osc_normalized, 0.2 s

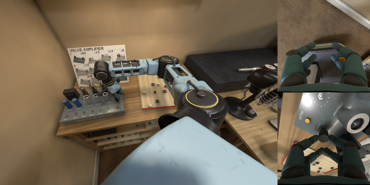R 459 -240 926, 0 -21 -98, 100 -2 0, 21, tips 19 -18 131, 19 18 131, -19 6 127, -19 -5 127. L 51 316 418, -10 0 -99, 98 -17 -10, 40, tips 19 28 131, 19 -28 131, -19 -28 131, -19 27 131. Base. Head -47 50. Camera 104 -56 1398, 44 -47 -77, -73 -68 0

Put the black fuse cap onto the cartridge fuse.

[-0.039, 0.015, 0.000, 0.003, 0.004, -0.673, 0.90, 0.000, 0.000, 0.000, 0.000, 0.000, 0.000, 0.000, 0.000, 0.000, 0.000, 0.000, 0.000, 0.000, 0.000, 0.000, 0.000, 0.000, 0.000, 0.28, 0.000, 0.000, 0.000, 0.000, 0.000, 0.000, 0.000, 0.000, 0.000, 0.000, 0.000, 0.000, 0.000, 0.000, 0.000, 0.000, 0.000]
